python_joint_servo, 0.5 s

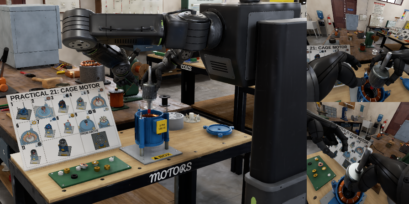R joints 73 26 -90 105 46 -49 79, 490 78 1033, -15 41 -90, 94 35 0, 52, tips 12 7 105, 19 71 106, 4 72 105, -9 36 47, -18 35 43. L joints 102 67 -129 124 19 -20 128, 486 156 1066, 7 -71 -70, -100 -10 0, 30, tips 13 -18 104, 20 -61 105, 5 -60 105, -8 -34 55, -18 -33 50. Torso joints 841. Base. Camera -808 933 1412, 80 -54 -27, -56 -83 -1
right.servo_j([1.269, 0.459, -1.576, 1.835, 0.809, -0.859, 1.373])
right.gripper.move(0.052)
right.move_thumb(0.012, 0.007, 0.105)
right.move_index(0.019, 0.071, 0.106)
right.move_middle(0.004, 0.072, 0.105)
right.move_ring(-0.009, 0.036, 0.047)
right.move_little(-0.018, 0.035, 0.043)
left.servo_j([1.787, 1.173, -2.250, 2.169, 0.333, -0.346, 2.234])
left.gripper.move(0.030)
left.move_thumb(0.013, -0.018, 0.104)
left.move_index(0.020, -0.061, 0.105)
left.move_middle(0.005, -0.060, 0.105)
left.move_ring(-0.008, -0.034, 0.055)
left.move_little(-0.018, -0.033, 0.050)
torso.move(0.841)
base.move(0.000, 0.000, 0.000)

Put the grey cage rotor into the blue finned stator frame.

right.servo_j([1.179, 0.445, -1.611, 1.770, 0.712, -0.784, 1.376])
right.gripper.move(0.037)
right.move_thumb(0.017, 0.044, 0.095)
right.move_index(0.018, 0.052, 0.103)
right.move_middle(0.005, 0.055, 0.101)
right.move_ring(-0.009, 0.036, 0.046)
right.move_little(-0.018, 0.034, 0.043)
left.servo_j([1.784, 1.175, -2.248, 2.171, 0.328, -0.348, 2.235])
left.move_middle(0.005, -0.061, 0.105)
